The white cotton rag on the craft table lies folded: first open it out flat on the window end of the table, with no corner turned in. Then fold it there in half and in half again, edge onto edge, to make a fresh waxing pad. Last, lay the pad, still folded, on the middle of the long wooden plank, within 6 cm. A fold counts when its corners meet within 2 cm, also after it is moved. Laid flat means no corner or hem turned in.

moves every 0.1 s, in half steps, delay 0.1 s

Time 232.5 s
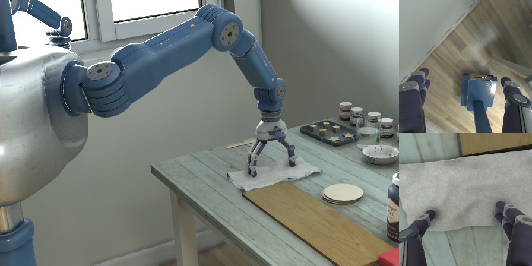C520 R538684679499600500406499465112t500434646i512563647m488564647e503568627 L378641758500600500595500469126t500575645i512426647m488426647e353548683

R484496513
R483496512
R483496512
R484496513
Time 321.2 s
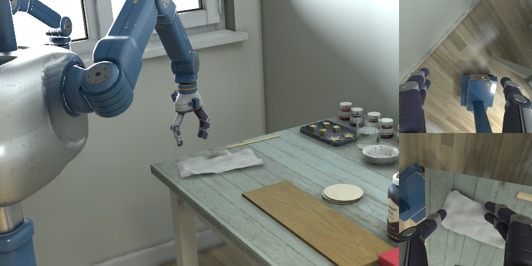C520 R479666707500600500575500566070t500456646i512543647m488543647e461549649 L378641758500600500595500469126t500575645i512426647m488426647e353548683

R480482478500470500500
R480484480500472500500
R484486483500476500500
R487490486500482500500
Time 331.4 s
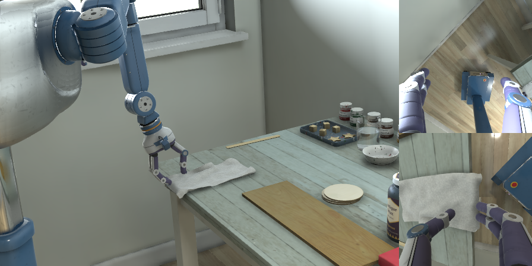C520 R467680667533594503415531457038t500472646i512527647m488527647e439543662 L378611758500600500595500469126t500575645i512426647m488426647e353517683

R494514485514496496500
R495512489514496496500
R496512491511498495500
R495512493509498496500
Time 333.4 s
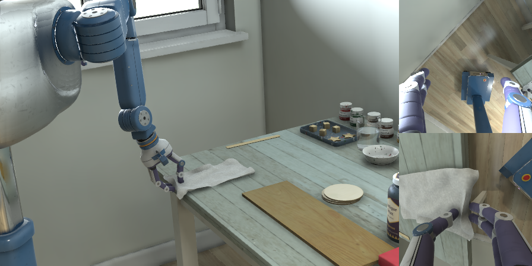C520 R466686667536592517418539459017t500479646i512514647m488512647e438552663 L378611758500600500595500469126t500575645i512426647m488426647e353517683

Ri500494500m500494500
Rt500501500i500495500m500494500
Ri500495500m500494500
Ri500494500m500492499
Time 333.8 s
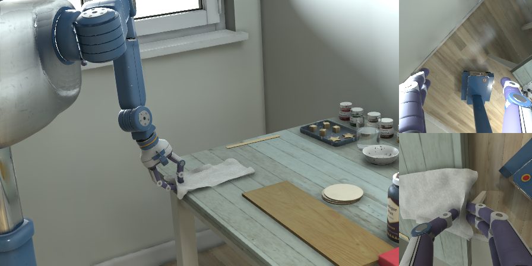C520 R466686666536592516418539459013t500478646i512508647m488507648e438552663 L378611758500600500595500469126t500575645i512426647m488426647e353517683

Ri500494500
Ri500495499m500496498
Rt500507498i500494497m500492496
Rt500512496i500490495m500488495
Rt500515495i500487494m500486494
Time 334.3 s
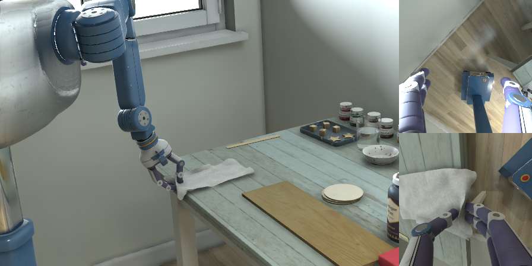C520 R466686666536592516418539458010t500479646i512506648m488505648e438552663 L378611758500600500595500469126t500575645i512426647m488426647e353517683

Ri500488494
Rm500487494
R504502498m500487494
R504500498
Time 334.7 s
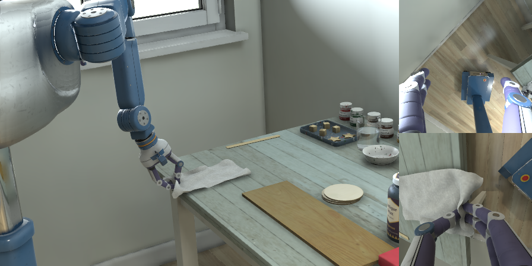C520 R465686666536592516418539458000t500486643i512503646m488503647e438552663 L377611758500600500595500469126t500575645i512426647m488426647e353517683

Rt500506498i500492497m500489495
R504498498500500500500t500507497i500491496m500488494
R504496498t500508497m500487494
R504496498499500503500
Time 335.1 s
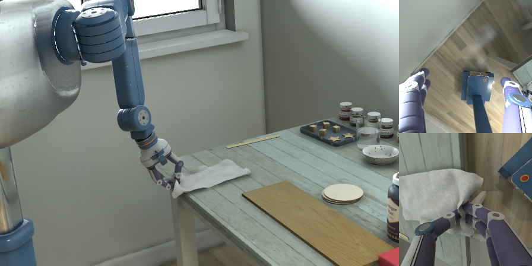C520 R465686666535592516418539458000t500487643i512502646m488503647e438551663 L378611758500600500595500469126t500575645i512426647m488426647e353517683

R502496499
R504496498499500503500i500491496
R504494498499500503500
R504494498499500503500
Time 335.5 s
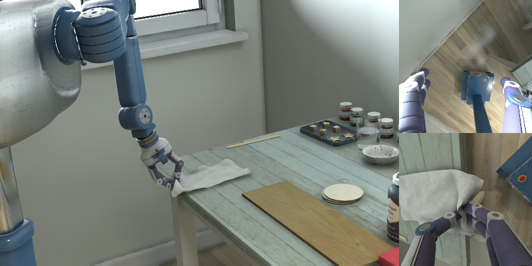C520 R465685666534593515417537458000t500487643i512502646m488503648e439550663 L378611758500600500595500469126t500575645i512426647m488426647e353517683

hold
R504496498500500500500i500491496
hold
hold
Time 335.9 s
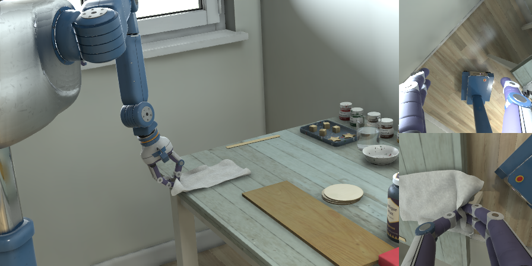C520 R465685666532594514416534457000t500487643i512501646m488502647e440549663 L378611758500600500595500469126t500575645i512426647m488426647e353517683

hold
R503492497
R505482496
R505476496497502499500
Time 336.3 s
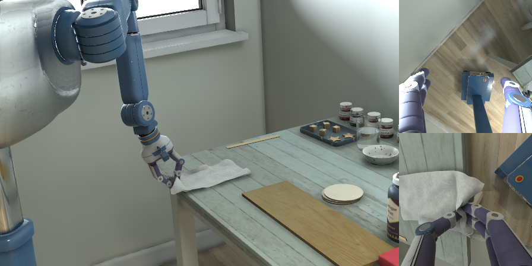C520 R466683666532594514416534457000t500487643i512501646m488501647e440548663 L378611758500600500595500469126t500575645i512426647m488426647e353517683

R507476495494502501500t500508497
R508478494489502500500
R510478493487506499500
R507482495487508501500
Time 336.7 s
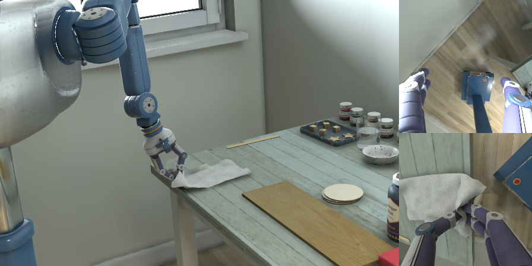C520 R468679667531595507416531457000t500487643i512501646m488500646e441543662 L378611758500600500595500469126t500575645i512426647m488426647e353517683

R504486494490506502500
R502490488
R500496485500504500500
hold
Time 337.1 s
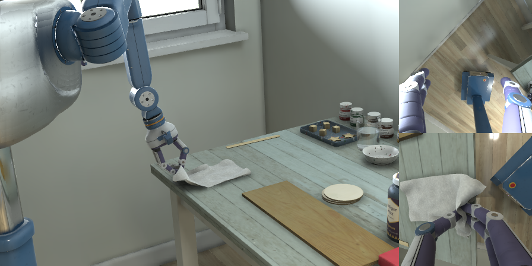C520 R469676668530595500414527456000t500487643i512501646m488500646e442539661 L378611758500600500595500469126t500575645i512426647m488426647e353517683

hold
hold
hold
R506492484499502503500
R511484486496502506500
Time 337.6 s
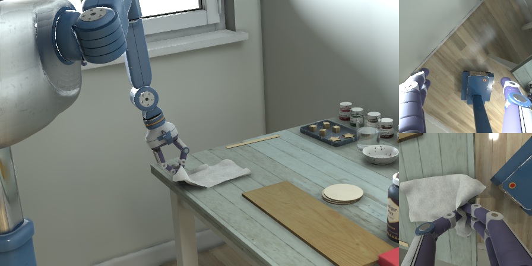C520 R469676668530595499414527456000t500487643i512500646m488500646e442539661 L378611758500600500595500469126t500575645i512426647m488426647e353517683

R510484489496502506500
R510488489496502506500
R510490489498500505500
R510490489498500505500
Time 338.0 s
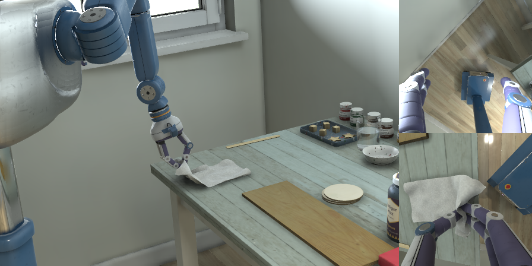C520 R472673669525597495413521456000t500487643i512500646m488500646e447535659 L378611758500600500595500469126t500575645i512426647m488426647e353517683

R511490491497500503500
R511490491497500503500
R511490491498500505500
R515492494500500504500
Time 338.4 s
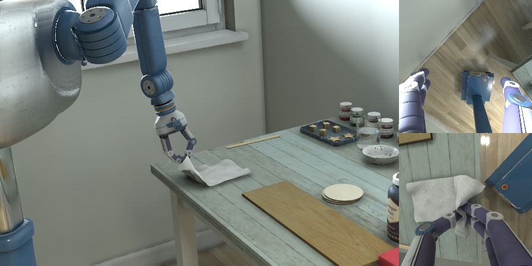C520 R474670670521597493412516456000t500487643i512500646m488500646e452533658 L378611758500600500595500469126t500575645i512426647m488426647e353517683

R518492496500498504500
R521490498500498504500
R521490498500500504500
R519490498500500504500
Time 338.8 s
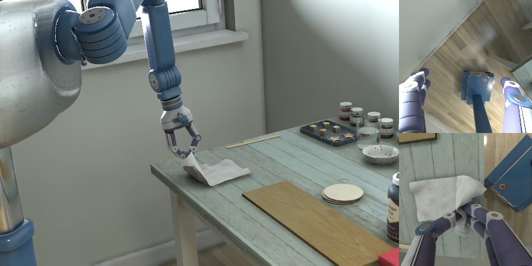C520 R477668672517598492411512455000t500487643i512500646m488500646e458530655 L378611758500600500595500469126t500575645i512426647m488426647e353517683

R522490501500500504500
R527490506501500506500
R528490505501498508500
R532490508501498508500
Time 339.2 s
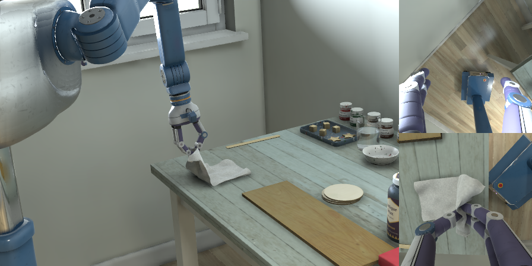C520 R481666674511599492411507455000t500487643i512500646m488500646e466529653 L378611758500600500595500469126t500575645i512426647m488426647e353517683

R539494509502500510500
R543498514505500511500
R540500511507500510500
R532502508505500507500
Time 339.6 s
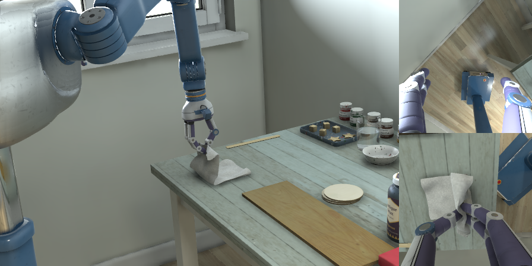C520 R489665678503600495411500455000t500487643i512500646m488500646e477530648 L378611758500600500595500469126t500575645i512426647m488426647e353517683

R518500501
R505498496
hold
hold
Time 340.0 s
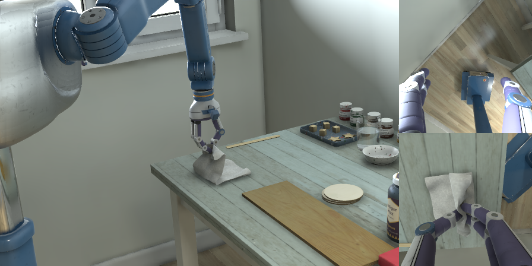C520 R492665680500600496411498455000t500487643i512500646m488500646e481532646 L378611758500600500595500469126t500575645i512426647m488426647e353517683

R501498493500500500500
hold
R507500495500502500500
R515504500501508502500
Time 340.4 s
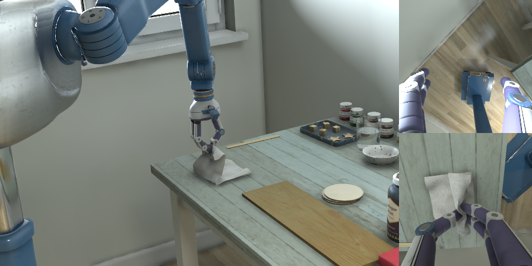C520 R492666680500600496411498455000t500487643i512500646m488500646e481532646 L378611758500600500595500469126t500575645i512426647m488426647e353517683

R527510506502514504500
R538518512501520506500
R545524513501524508500
R541526513501524508500
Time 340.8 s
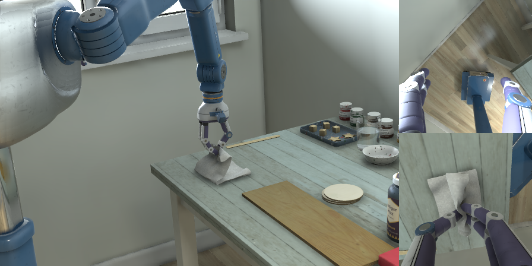C520 R498669683495600497406494466000t500487643i512500646m488500646e485537645 L378611758500600500595500469126t500575645i512426647m488426647e353517683

R533526510499524507500
R525522507498520505500
R516514502500514504500
R508506499501508502500
